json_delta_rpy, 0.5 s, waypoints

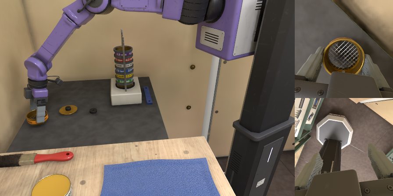R 290 -79 1126, 0 0 -100, 34 -94 0, 94. L 370 742 825, -3 24 -97, 99 16 1, 77. Base. Camera -528 729 1339, 76 -42 -49, -48 -88 -1

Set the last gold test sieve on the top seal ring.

{"right": {"position": {"x": -0.2, "y": -1.4, "z": 0.0}, "rotation": {"roll": 0.1, "pitch": 0.0, "yaw": 0.0}}, "left": {"position": {"x": 29.1, "y": -148.4, "z": 132.5}, "rotation": {"roll": -1.3, "pitch": 0.0, "yaw": 8.4}, "grip": 0.70}, "base": {"forward": 0.0, "left": -0.1, "turn_left": 0.0}}
